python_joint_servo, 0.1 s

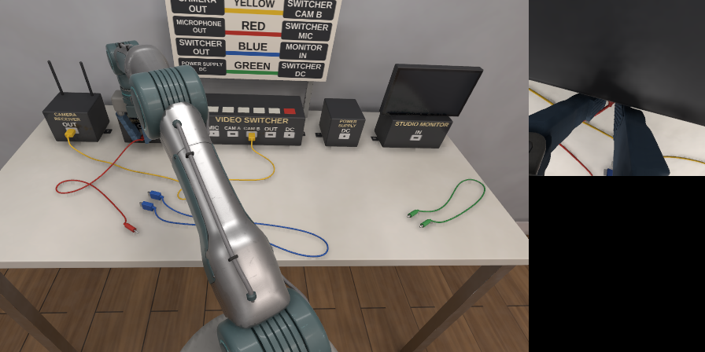R joints -49 55 51 0 74 -152, 513 547 45, 0 0 -100, 35 -94 0, 15. Torso joints 35. Base. Camera -135 -13 637, 71 19 -68, 31 -95 5
arm.servo_j([-0.848, 0.957, 0.894, -0.002, 1.283, -2.649])
arm.gripper.move(0.015)
torso.move(0.035)
base.move(0.000, 0.000, 0.000)

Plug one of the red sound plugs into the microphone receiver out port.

arm.servo_j([-0.849, 0.959, 0.896, -0.002, 1.281, -2.648])
